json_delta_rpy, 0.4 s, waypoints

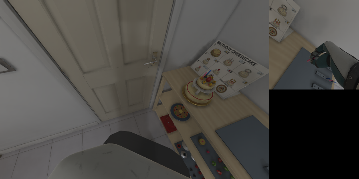R 485 -561 266, 1 0 -100, 68 -73 0, 0, tips 15 40 124, 24 53 126, 6 53 126, -10 40 64, -21 40 58. Base. Camera 52 16 696, 56 22 -80, 37 -93 -1

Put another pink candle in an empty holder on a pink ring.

{"arm": {"position": {"x": 7.9, "y": 4.1, "z": -1.8}, "rotation": {"roll": -0.2, "pitch": 0.4, "yaw": 0.0}, "thumb": {"thumb_x": -0.1, "thumb_y": 1.6, "thumb_z": -0.3}, "index": {"index_x": -0.3, "index_y": -1.1, "index_z": -0.4}, "middle": {"middle_x": 0.0, "middle_y": -1.0, "middle_z": -0.4}, "ring": {"ring_x": 0.0, "ring_y": 0.0, "ring_z": -0.1}, "little": {"little_x": 0.3, "little_y": 0.1, "little_z": -0.1}}, "base": {"forward": 39.9, "left": 32.6, "turn_left": 11.1}}
